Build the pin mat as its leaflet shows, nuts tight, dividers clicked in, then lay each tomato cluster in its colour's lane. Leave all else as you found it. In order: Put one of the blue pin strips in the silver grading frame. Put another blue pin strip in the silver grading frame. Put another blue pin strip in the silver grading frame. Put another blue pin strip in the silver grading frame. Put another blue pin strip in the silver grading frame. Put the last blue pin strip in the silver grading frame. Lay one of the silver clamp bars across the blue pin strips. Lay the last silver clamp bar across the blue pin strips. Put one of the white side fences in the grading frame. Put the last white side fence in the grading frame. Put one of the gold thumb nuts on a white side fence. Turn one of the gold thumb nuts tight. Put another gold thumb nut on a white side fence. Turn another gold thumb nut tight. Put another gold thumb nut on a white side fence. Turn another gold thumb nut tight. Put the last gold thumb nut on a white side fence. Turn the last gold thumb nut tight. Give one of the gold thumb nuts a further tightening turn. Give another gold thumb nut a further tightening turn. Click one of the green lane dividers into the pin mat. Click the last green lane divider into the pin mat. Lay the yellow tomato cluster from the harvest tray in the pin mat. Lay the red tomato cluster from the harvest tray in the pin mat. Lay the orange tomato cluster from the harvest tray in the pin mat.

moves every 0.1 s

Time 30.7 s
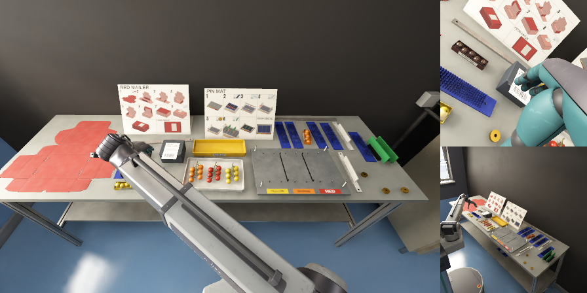C545 R417652379500600501503499600093t515490622i521603619m504605623r487605619l472601598e440605336 E501546

Re500498500
hold
Re499498500
hold
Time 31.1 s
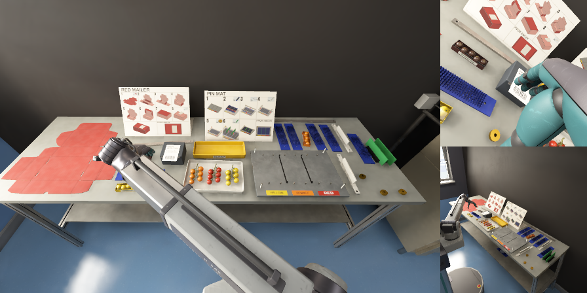C545 R417656379500600501503499600093t515490622i521603619m504605623r487605619l472601598e440608336 E501546

hold
R501499501
hold
hold
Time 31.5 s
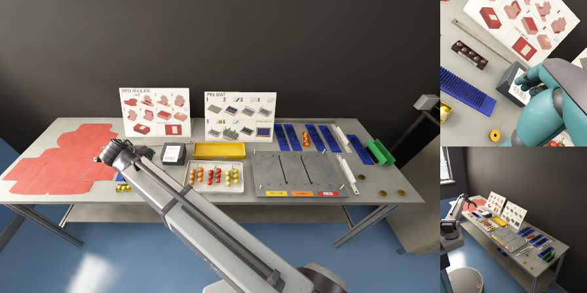C545 R417656379500600501503499600093t515490622i521603619m504605623r487605619l472601598e440609336 E501546

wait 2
Ri501500500r500495501l500499500
Rm501500500r500474502l501486506
Ri502500500m502500500r501442488l504458504
Rm502500500r503436465l508440486
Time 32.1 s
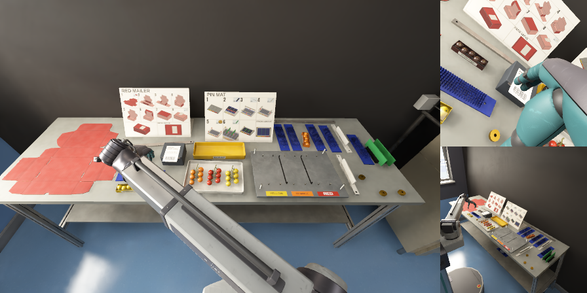C545 R417656379500600501503499600093t515490622i523603619m505605623r487563617l474574605e440609336 E501546

Rr504455462l508448469
Rr503481469l506471471
Rr501497490l503492484
Rr500499497l502498493
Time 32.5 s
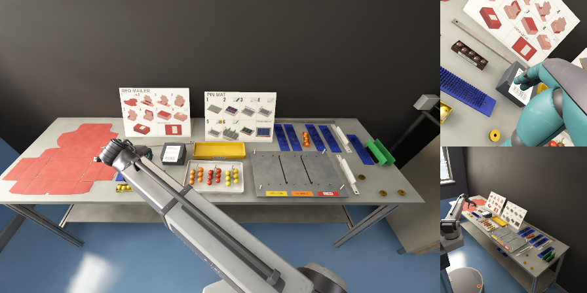C545 R417656379500600501503499600093t515490622i523603619m506605623r491532582l481533575e440609336 E501546

R497503503t500503500i500498501m500497500r500499496l502499496
R489510508500499500500t500507500i500494502m500493500r500499496l501499497
R479518513500498500500t500510500i500492503m500490500
R471525517499497500500t500511500i500490503m500489500
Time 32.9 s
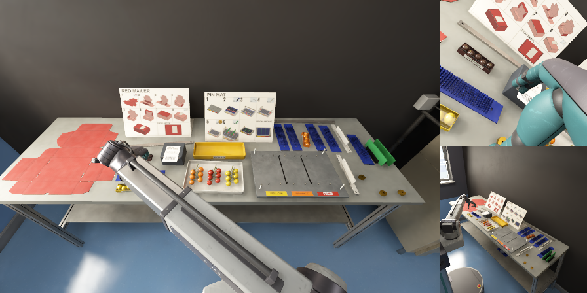C545 R410662383500600500501500600084t515498622i523597621m506597623r491532579l482532571e435612339 E501546

R467528519499497500500t500511500i500490502m500489500
R466529520500497501500t500511500i500489501m500489500
R470526518500497501500t500502500i500499500m500499500r500500499l501500500
R477520514500497501500t500507500i500497501m500497500r500499496l501500498
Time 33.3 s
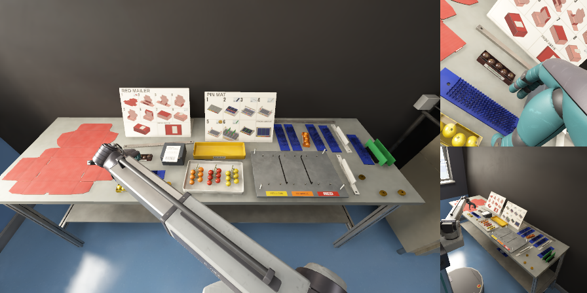C545 R396674391500600499497501600065t515508622i523588623m506588623r491532579l482532571e422623348 E501546

R486512509t500497500i500497500m500498500r500500499l501500500
R495505504t500501500m500496500
Rt500499500i500501500m500499500
R502499501500500500500t500509499i500498500m500495499r500499498l501500499
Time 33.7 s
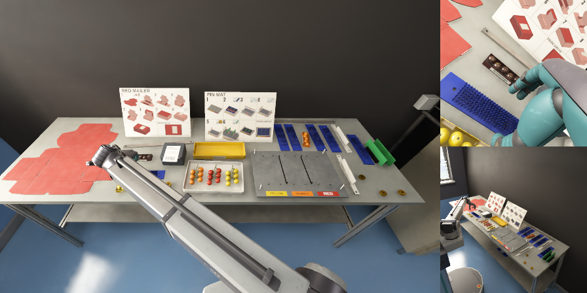C545 R393676392500600499496500600061t515509622i523586623m506585623r491532578l482532570e418626350 E501546

Rt500501500i500499500m500499500r500500499l500500501
Rt500502500i500499500m500498500
Rt500498500m500502500
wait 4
R501499502
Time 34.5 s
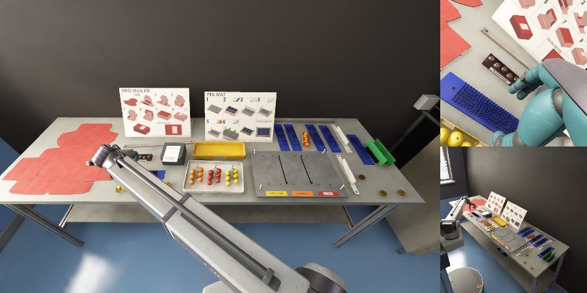C545 R393676392500600499496501600058t515511622i523585623m506584623r491532578l482532571e418625350 E501546

hold
hold
hold
R503508506
R504518512
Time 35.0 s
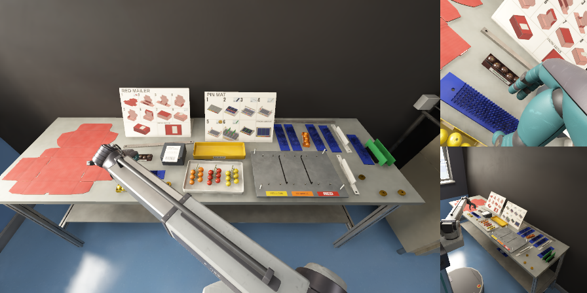C545 R393677393500600500496500600058t515511622i523585623m506584623r491532578l482532571e419627351 E501546

R504525516
R504529517
R504528514
R503524509
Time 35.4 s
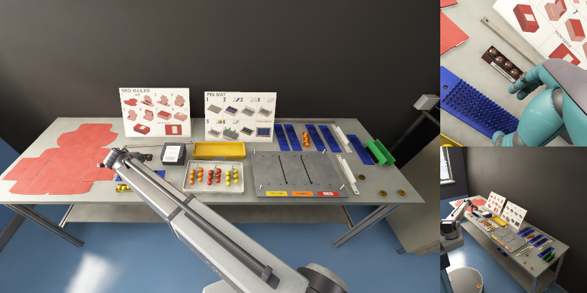C545 R395690400500600499496501600058t515511622i523585623m506584623r491532578l481532571e419637357 E501546

R502521505
R502520503
R501518501
R501515500
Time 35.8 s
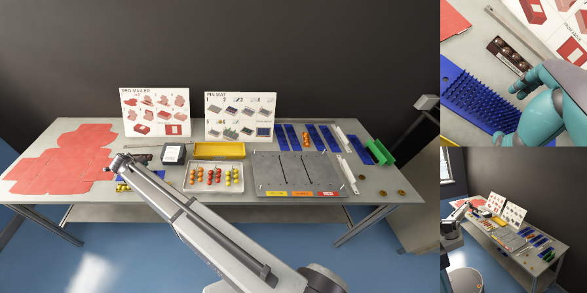C545 R395699401500600499496501600058t515511622i523585623m506584623r491532578l482532571e420645358 E501546

R501509500
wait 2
Rt500501500m500499500
Rt500505500i500497500m500495500
Rt500508500i500493500m500492500
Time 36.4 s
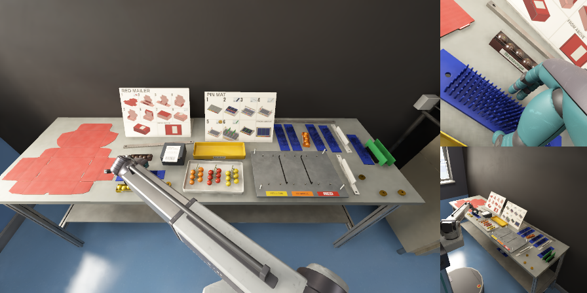C545 R395701401500600499496501600058t515511622i523584623m506584623r491532578l481532571e420647358 E501546

Rt500510500i500490500m500489500
Rt500508500i500491500m500489500
Rt500499500i500492500m500496500
R501500501t500495500i500497500m500499500
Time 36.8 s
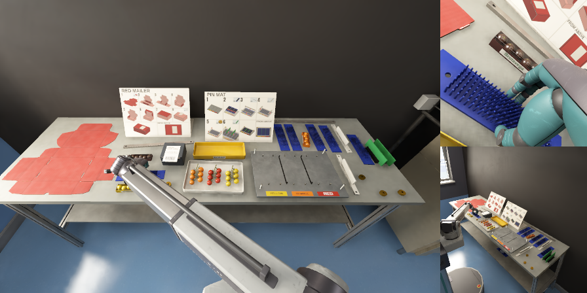C545 R395701401500600499496501600042t515517622i523574623m506574623r491532578l482532571e420647358 E501546

Rt500503499i500495499m500497499r500499499l501500499
Rt501513497i500493499m500494498r500499496l502500497
Rt501516496i499490498m500491497l502499496
Rt501515497r500499496l502499496
Rt501517497i499487498m500489498r500499496l502499496
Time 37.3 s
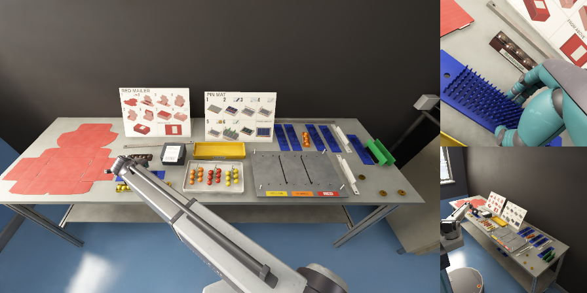C545 R395701401500600499496501600039t515518621i523571623m506572622r491531575l483531566e420647358 E501546

Rt501517496m500490498r500499496l501500496
Rr500499496l501500496
Rt501518496i499489498r500499496l501500496
R501497501r500499496l501500497
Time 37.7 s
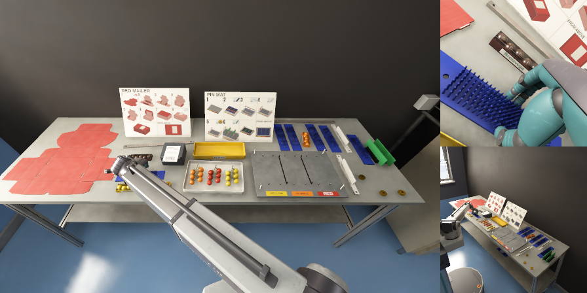C545 R395701401500600499496501600038t515517622i524570623m507570623r492529570l483530561e420647358 E501546

R501487501m499492498r500499496l501500497
R501475501r500499496l500500498
R501468500
R501464500500499501500t502519496m500492497r500500496l500501499
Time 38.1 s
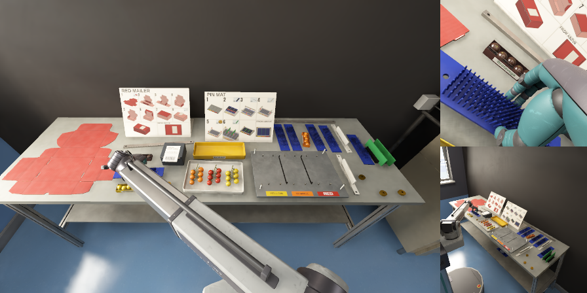C545 R395694401500600500496500600038t515517622i524570623m506571623r492528567l483530558e420639358 E501546

R504464498500497500500
R509465495500495500500
R518467489500491500500
R526468483500486500500
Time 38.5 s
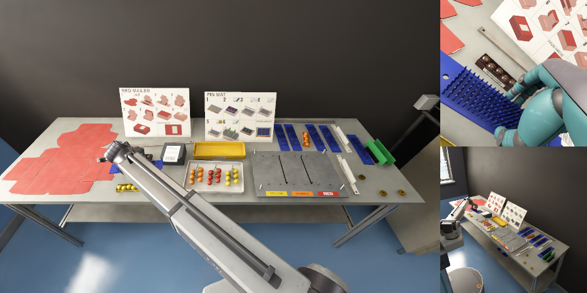C545 R399677398500600500487500599038t515517622i524570623m506571623r492528565l483531557e426626355 E501546

R530470480500483500500
R532473479499482500500
R532474479499481500500
R533474479499481500500
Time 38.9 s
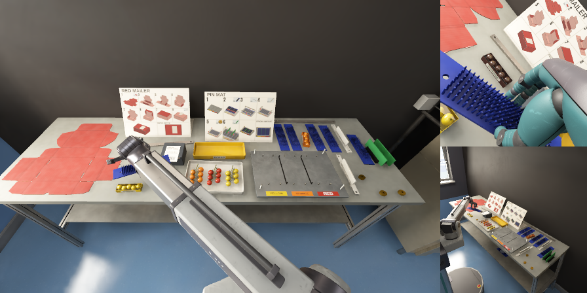C545 R412664388500600500461500592038t515517622i524570623m506571623r492528565l483531557e445615347 E501546

R533474479499481500500
R532474479499482500500
R531476479499482500500
R530479480499481500500
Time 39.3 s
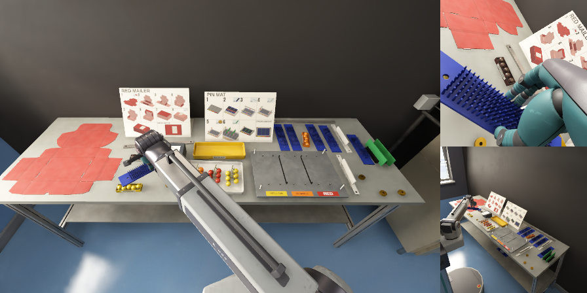C545 R426653378500600500437500578038t515517622i524570623m506571623r492528565l483531557e464606341 E501546

R528484482499481500500
R526490484499481500500
R523496487499482500500
R520503489499482499500
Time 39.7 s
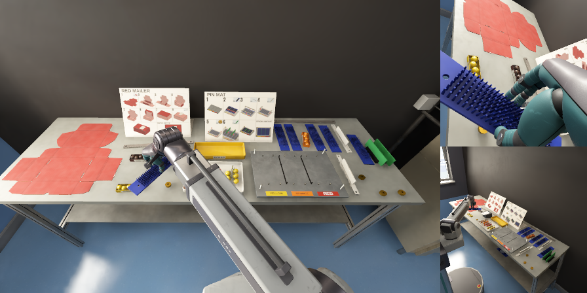C545 R437649371500600501418500557038t515517622i524570623m506571623r492528565l483531557e478603338 E501546

R516512491499481499500
R512521493499481500500
R508531497499482500500
R504539499499482500500
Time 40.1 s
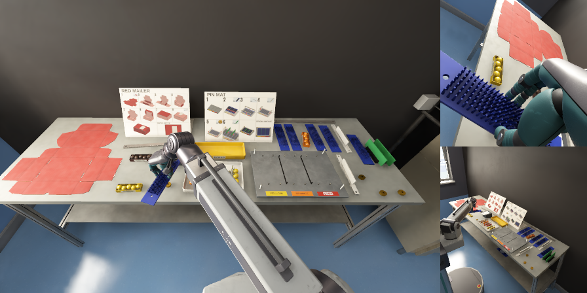C545 R442658367501600501405500531038t515517622i524570623m506571623r492528565l483531557e484610341 E501546

R502543501499482500500
R501542501500482500500
R501534501500486500500t503519496r500501498
R502524501500490500500
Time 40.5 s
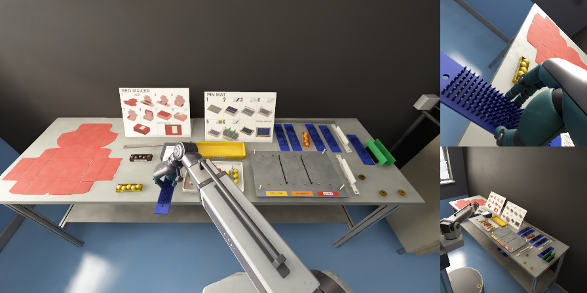C545 R442674367501600501400501508038t515517622i524570623m506571623r492528565l483531557e484624348 E501546

R502512500
R501503500
hold
hold
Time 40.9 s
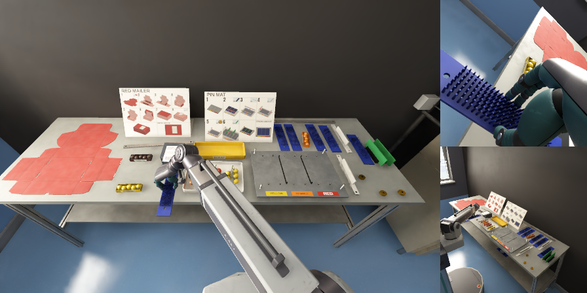C545 R442679367501600501400501502038t516517622i524570623m506570622r492529564l483531557e483627349 E501546

B500498500
B502493500
B504486500
B506479500
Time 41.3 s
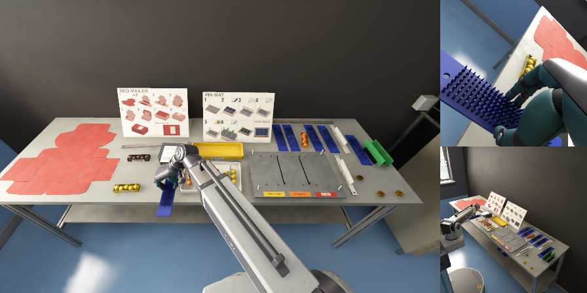C545 R443679367501600501400501502038t516517622i524570623m506570622r492529564l483531557e484627349 E501546

B508472500
B511465501
B512459501
B514453500
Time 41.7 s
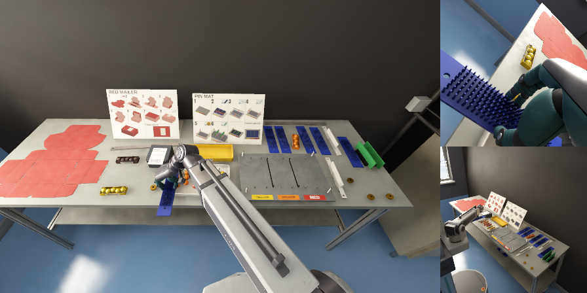C545 R443679367501600501400501502038t516517622i524570623m506570622r492529564l483531557e481627348 E501546

B515448500
B516443501
B518439501
B519436501
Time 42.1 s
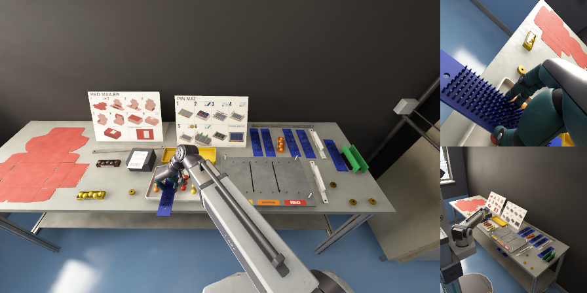C545 R443679367501600501400501502038t516517622i524570623m506570622r492529564l483531557e480627348 E501546

B519435501
B519433501
B520432501
B520433501
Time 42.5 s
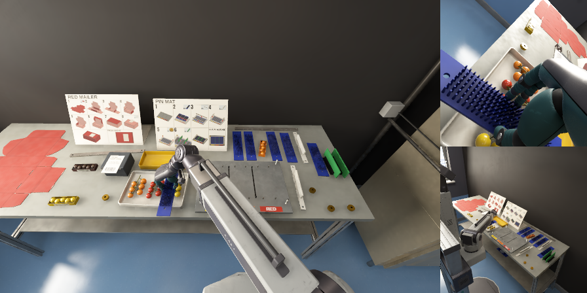C545 R442679367501600501400501502038t516517622i524570623m506570622r492529564l483531557e480627348 E501546

B519434501
B518435501
Rt501519496i498489498m500493498 B518438500
B517442500
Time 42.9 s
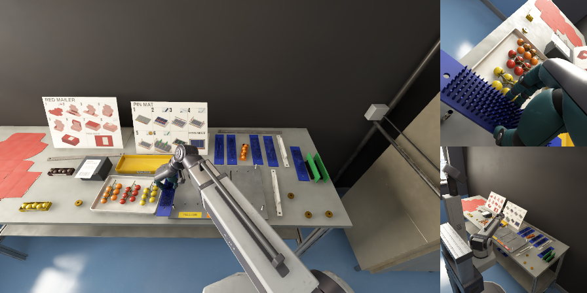C545 R442679367501600501400501502038t516517622i524570623m507570622r492529564l483531557e480627348 E501546

B516447501
B514451501
B512456501
B511463500
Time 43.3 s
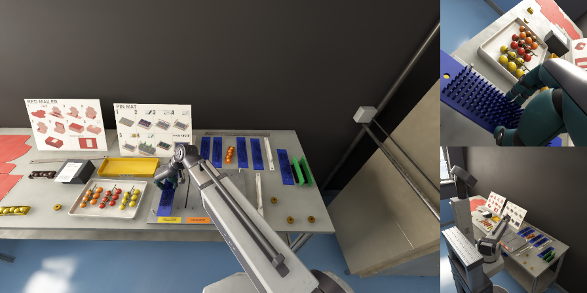C545 R442679367501600501400501502038t516517622i523570623m507570623r492529564l483531557e483627349 E501546

B509470500
B507476500
B505483500
B502491500
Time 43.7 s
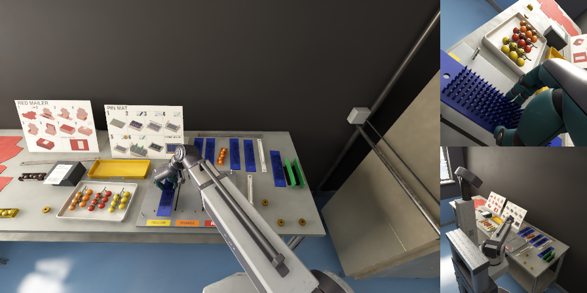C545 R442679367501600501400501502038t516517622i523570623m507570623r492529564l483531557e482627348 E501546

hold
hold
hold
hold
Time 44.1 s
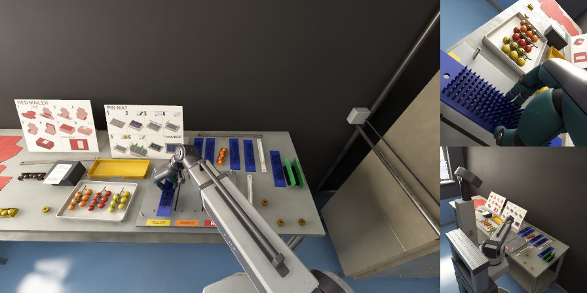C545 R442679367501600501400501502038t516517622i523570623m507570623r492529564l483531557e483627349 E501546

hold
R507500500
R512502499500501500500
R510506499
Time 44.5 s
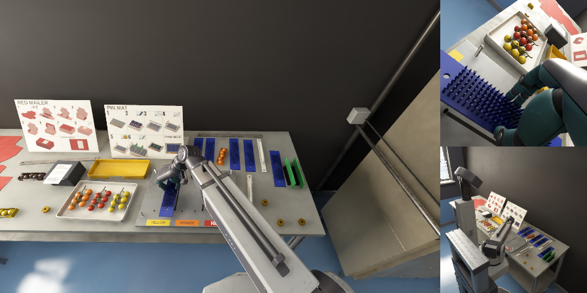C545 R445680366501600501400501502038t516517622i523570623m507570623r492529564l483531557e486628348 E501546

R505508500
R502506501
hold
hold
hold
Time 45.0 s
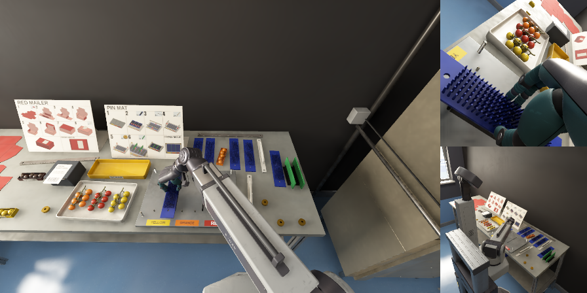C545 R446682366501600501400501503038t516517622i523570623m507570623r492529564l483531557e486630348 E501546

Rt500519496
hold
hold
R493502503
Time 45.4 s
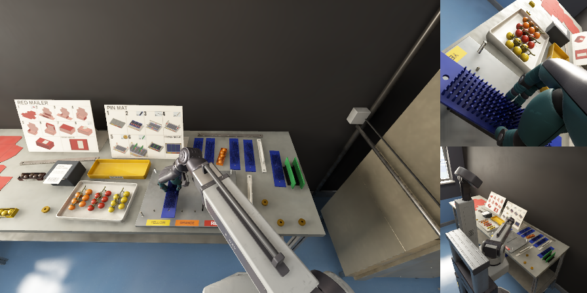C545 R445682366501600501400501503038t515517622i523570623m507571623r492529564l483531557e486630348 E501546

R486504506499500500500
R482505507
R481506508
R481506508500500501500
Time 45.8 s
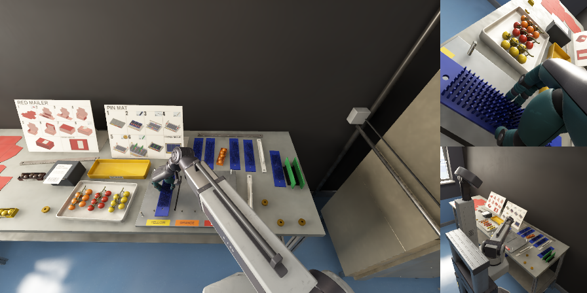C545 R437685369501600500400501502038t515517622i523570623m507571623r492529564l483531557e479632351 E501546

R481505508
R483504507500500501500
R486504506t503519496i499490498m499492498
R492502503
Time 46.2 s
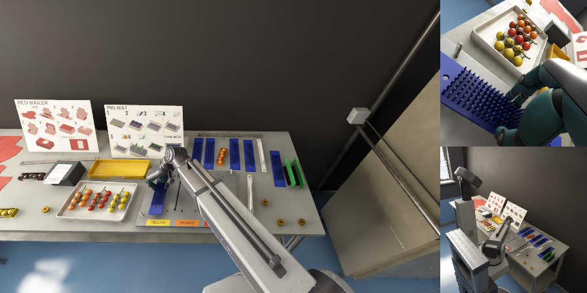C545 R430687372501600500400501502038t515517622i524570623m506571623r492529564l483531557e473634355 E501546

hold
hold
hold
hold
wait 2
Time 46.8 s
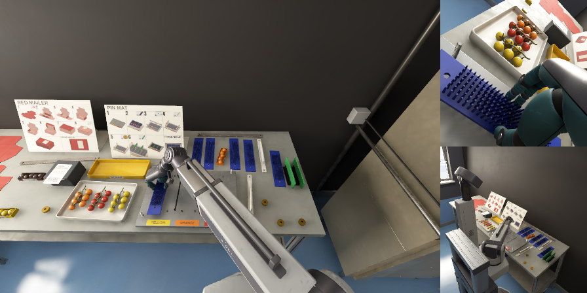C545 R429687372500600500400500502038t516517622i524570623m506571623r492529564l483531557e472634355 E501546

R496503501501499501500
R491507501
R493510501501500501500
R498511501
